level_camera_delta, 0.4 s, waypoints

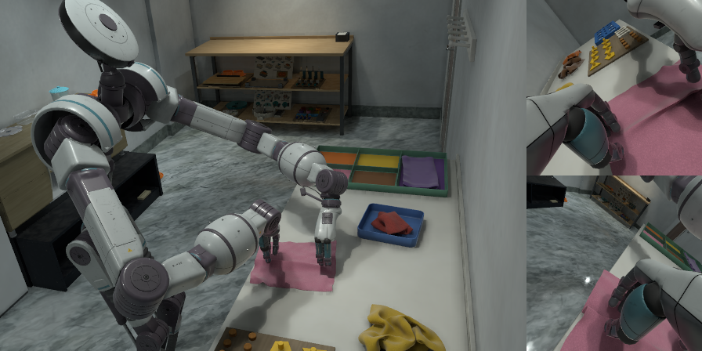R -52 983 1343, 0 100 -1, 20 1 98, 24, tips 21 36 154, 30 80 155, 6 80 155. L 133 984 1309, 1 100 1, 18 -1 98, 21, tips 21 -37 153, 30 -79 155, 6 -79 154. Base. Camera 1024, -3 45 89, 100 7 0

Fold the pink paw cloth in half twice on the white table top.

R500499501500500500526t500486500i500514500m500514500 L500499502500500500527t500515500i500486500m500486500 B500500500
